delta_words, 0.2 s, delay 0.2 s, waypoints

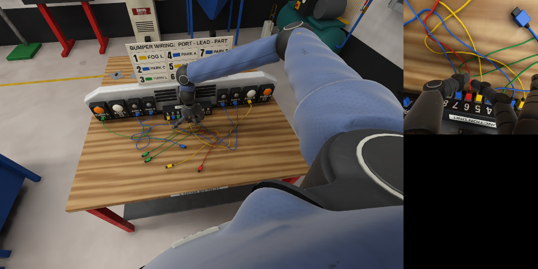R -46 820 712, 8 98 19, -98 12 -17, 58, tips 0 -12 176, 15 126 155, -15 10 178. Base. Head -30 53. Camera 1752, 0 80 60, 100 0 0

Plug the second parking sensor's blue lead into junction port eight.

R left 25 down 1 near 39 cw 28 tipleft 1 open 1t500499500i500499501m500500500 B500500500
